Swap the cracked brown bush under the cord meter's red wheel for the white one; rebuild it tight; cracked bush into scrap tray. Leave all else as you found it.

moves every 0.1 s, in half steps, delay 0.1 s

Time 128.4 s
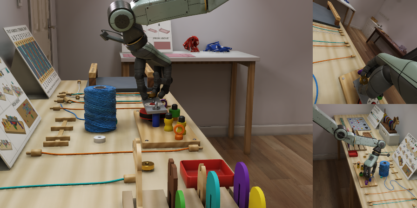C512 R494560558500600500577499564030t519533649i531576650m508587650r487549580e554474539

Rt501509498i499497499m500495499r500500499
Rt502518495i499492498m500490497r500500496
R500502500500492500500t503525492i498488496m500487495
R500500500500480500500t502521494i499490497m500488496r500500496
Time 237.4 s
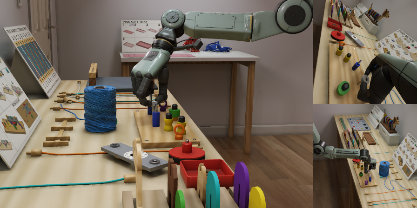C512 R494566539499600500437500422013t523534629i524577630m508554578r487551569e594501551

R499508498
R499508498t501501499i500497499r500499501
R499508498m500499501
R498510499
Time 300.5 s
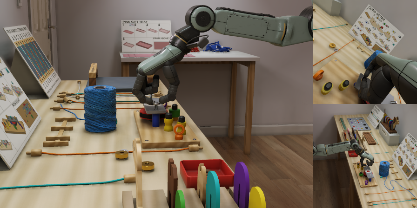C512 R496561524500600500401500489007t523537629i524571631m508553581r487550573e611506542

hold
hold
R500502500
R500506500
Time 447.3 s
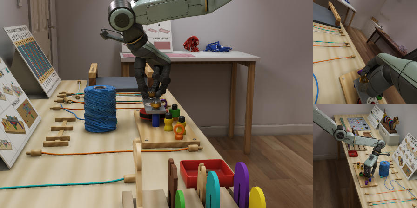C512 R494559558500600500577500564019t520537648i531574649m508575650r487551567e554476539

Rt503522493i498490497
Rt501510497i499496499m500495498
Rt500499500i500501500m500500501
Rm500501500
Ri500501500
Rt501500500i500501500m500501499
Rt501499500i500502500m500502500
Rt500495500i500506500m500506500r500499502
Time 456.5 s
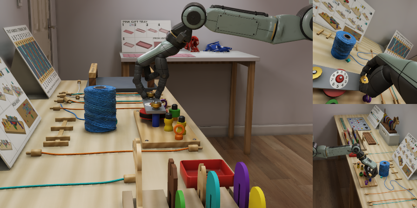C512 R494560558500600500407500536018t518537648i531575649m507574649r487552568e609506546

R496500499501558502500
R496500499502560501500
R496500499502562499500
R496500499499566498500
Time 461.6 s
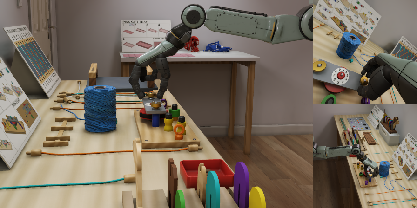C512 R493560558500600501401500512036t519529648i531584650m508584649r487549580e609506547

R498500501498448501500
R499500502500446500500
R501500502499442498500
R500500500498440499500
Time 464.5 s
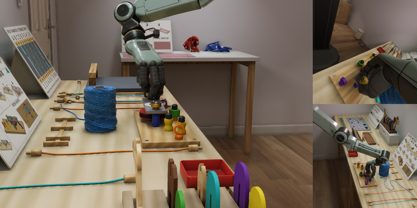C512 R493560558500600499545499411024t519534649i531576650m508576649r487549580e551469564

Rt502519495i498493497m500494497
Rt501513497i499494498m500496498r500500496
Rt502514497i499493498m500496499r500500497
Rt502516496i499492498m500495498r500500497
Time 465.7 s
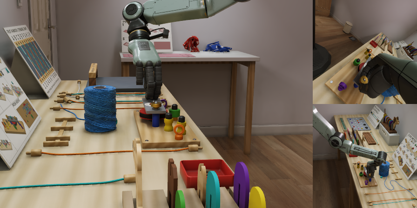C512 R493560558500600500518500402019t519536648i530575650m508573649r487550568e560479564

R502500499501570502500r499501499
R502500499500574500500
R502500499500578500500
R501502498501580502500
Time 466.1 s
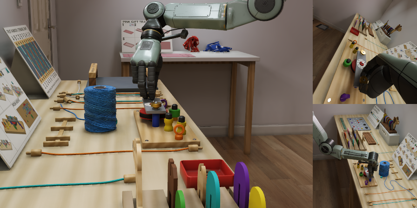C512 R493560558500600500464500407019t518536648i530575650m508573649r486551567e578492561

R501502498501578502500
R501502498501576502500
R501502498501570502500
R501500498501564502500
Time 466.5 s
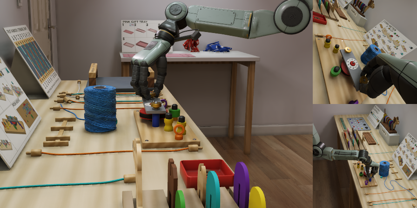C512 R493560558500600500418500443019t518536648i530575650m508573649r486552567e595502555

R499502498500562500500
R499502498500560500500
R499500498501556502500
R499500498502554501500
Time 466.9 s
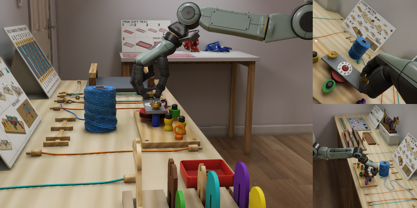C512 R493560558500600500401500486019t518536648i530575650m508573649r486552567e605505550

R499502498502552499500
R499502498500552500500
R499502496500554500500
R497502497502554499500t505524492m499490495
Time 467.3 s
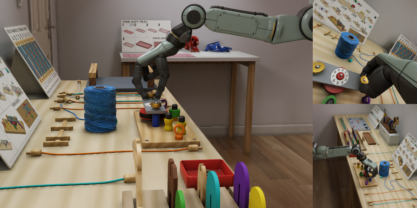C512 R493560558500600500404500526019t518536648i530575650m508573649r486552567e609506547

R497502497502554499500
R498502499502556499500
R498502499502558499500
R498502499500562500500
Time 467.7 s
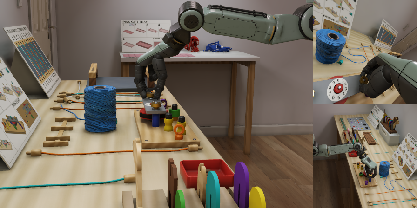C512 R494560558500600500423500564019t518536648i530575650m507573649r486552567e606505544

R498502499500566500500
R498502499501570498500
R498502499501576498500
R498502499501580498500
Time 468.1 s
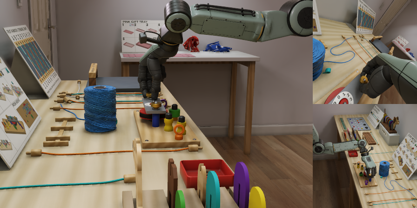C512 R494560558500600500465500594019t518536648i530575650m507573649r486552567e596503541

R496502499501580498500
R496502499499578498500
R496502499499576498500t507524492
R496502499501574498500
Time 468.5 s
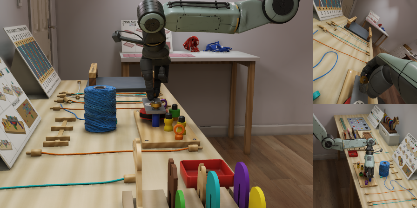C512 R494560558500600500525500597019t517537648i530575650m507573649r486552567e578494538

R498502501501568498500
R498502501499562498500
R498500501499548498500
R499500502499534498500
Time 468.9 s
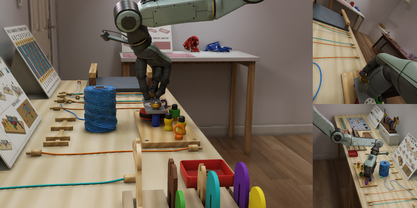C512 R494560558500600500568499573019t519537648i531576650m507573649r486552567e560481538

R499500502500520500500
hold
hold
Rt504519495i499489497m500492497
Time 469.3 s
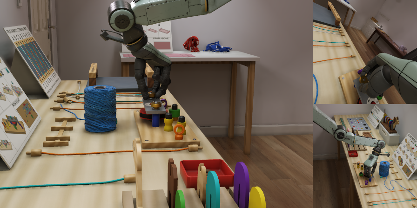C512 R494560557500600501576499565019t519537648i530576650m507573649r486552567e554475539

Rt501507498i500496499m500497499
Rt500499500i500501500m500501500
hold
Ri499501500m500501500
Rt501500500i500501500m500501500
Rt501498500i500503500m500503500
Rt501494500i500507500m500508500r500499503
Rt501493500i500505500m500509500r501497507
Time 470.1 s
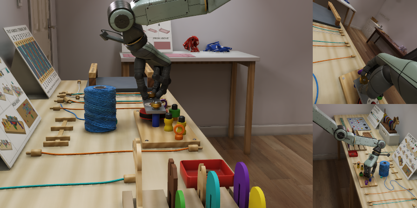C512 R494560558501600500576499565025t519534648i531579650m507577649r486552567e554475539

Rt501493501m501506501r501497509
Rt501495501m501502501r501498508
R500500500500490500500r500500505
R498502501500474500500r500500503
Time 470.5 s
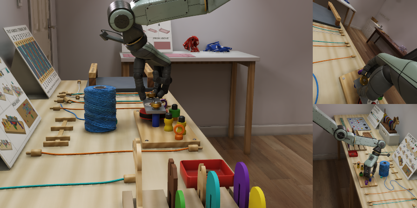C512 R494560558501600500576499565038t520527649i530583650m508584650r487548576e554475539

R500502500500460500500t500502500r500500502
R502502499500448500500t499503500
R502502499500436500500
R502502499500430500500t499503499
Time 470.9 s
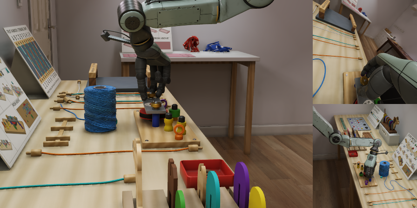C512 R493560558501600500549500587037t520527649i530583650m508584650r487548579e563484538

R502504499500426500500
R502504499501422502500
R502502499501420502500
R502502499502420501500t499499501
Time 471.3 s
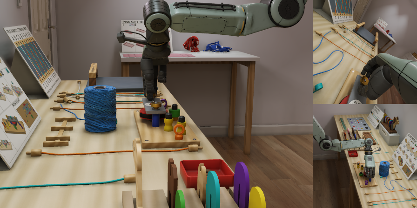C512 R493560558501600500501500600035t520530648i530583650m508584650r487548579e582496538

R502502501502422501500
R502502501501426502500
R502502499499432502500t500499500
R502502499500436500500
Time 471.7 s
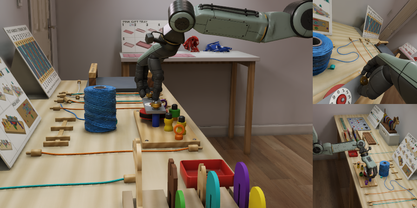C512 R493560558501600501439500579035t520530649i530583650m508584650r487548579e599503542

R501502502501438502500t500499500
R501502502499444502500
R500502500498446501500
R500502500498446501500
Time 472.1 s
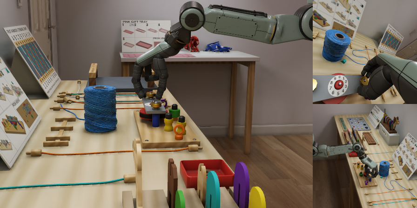C512 R493560558501600501410500544036t520529649i530583650m508584650r487548579e607506545

R501502502499448502500
R501502502501448502500t499499500
R500502500500448500500
R498502501498448501500
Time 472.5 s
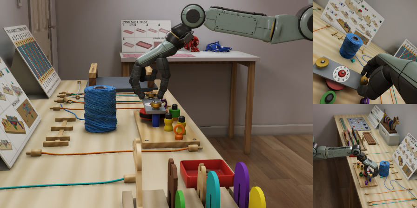C512 R493560558500600501400500505036t519528649i530583650m508583650r487548579e609506547

R498500501498446501500
R501500502498442499500t500501500
R501500502499440498500
R500502500499438498500
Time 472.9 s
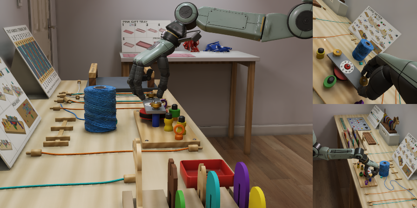C512 R493560558499600501405500467037t519528649i531585650m508584650r487548579e603505551

R502502499499434498500
R504502499499430498500i501493499
R508502498498424499500i501490498
R512502497499418496500i501487498
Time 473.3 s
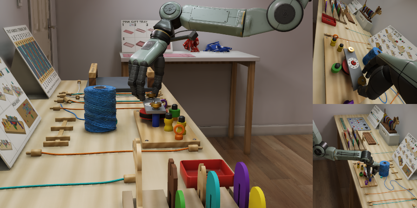C512 R491560558498600501438499422041t519529649i529593651m508584650r487548579e591500557

R517502495498416494500i503484497
R526502495498418492500i505481497
R532502495500422492500i507479497
R540502495501424489500i508478496
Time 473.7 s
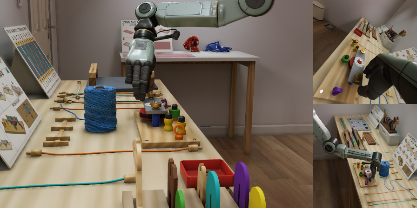C512 R487560558495600500483499401041t519529649i523594651m508584650r487548579e572489563

R549504497501428487500i509477495
R521498502501438496500i502493498
R501500502501454496500i501498500
R494504500501468496500i501506502
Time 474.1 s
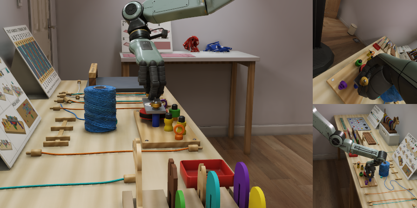C512 R494559558498600499536500407030t519529649i532572647m508584650r487548579e558476564

R498502501501484498500i501507502
Ri500507502
Ri498506502
Ri498504501
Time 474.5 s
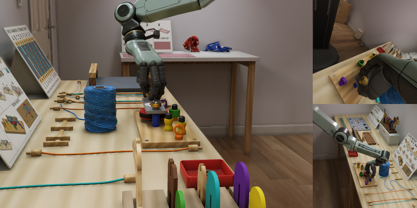C512 R493560558499600499545499411034t519529649i533580650m508584650r487548579e552470564

Rt500504500i498497500m500498500
R498502499t500507500i499493500m500494500
Rt500510500i499489500m500491500
Rt500502500i500494500m500490500
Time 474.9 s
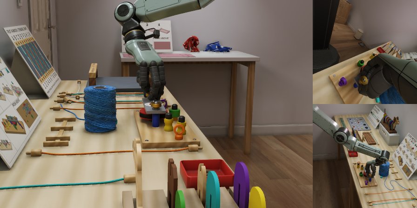C512 R493560558500600499545499411028t519533649i531579650m508580650r487548579e552470564

Rt500500499i500494500m500495500
Rt501506498i500496499m500499499
Rt502524493i498489496m499492496r500500498
Rt504539486i497482493m499485493r500500496
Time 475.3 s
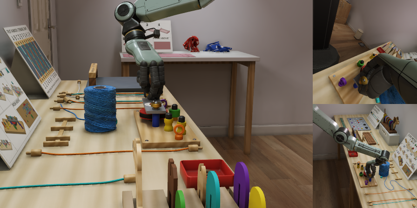C512 R493560557500600499545499411023t519533649i531574651m508575650r487548579e552470564

Rt506546480i496478491m499481491
Rr500500496
Rr500500497
Rt505543481r500500497
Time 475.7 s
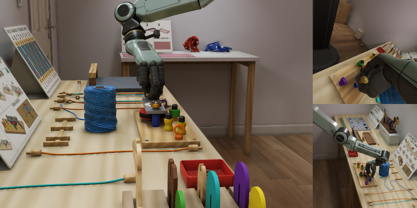C512 R493560558500600499545499411019t519536649i531574650m509575649r487548575e552470564

Ri497478491r500501497
R499502498502502499500
R499502498502514499500t505541482i497479492m498482491r500501497
R500500500500528500500
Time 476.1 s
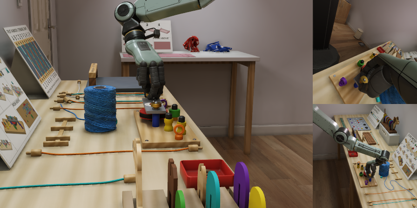C512 R493560558500600500543500410019t519536649i532573650m509574649r487549571e552470564

R500500500500542500500t505539484i496481493m498483492r500501497
R499502498500554500500t507538484
R499502498501564502500r500501498
R499502496501568502500t510537485m500485493r499502499
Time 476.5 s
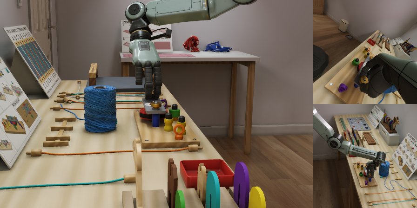C512 R493560558501600500509500400016t516537648i533572650m507573649r487550568e562481564

R499502496501572502500t510536485
R499502496501578502500
R499502496501582502500t509535486m500486494
R499502496501580502500i495483493m500487494
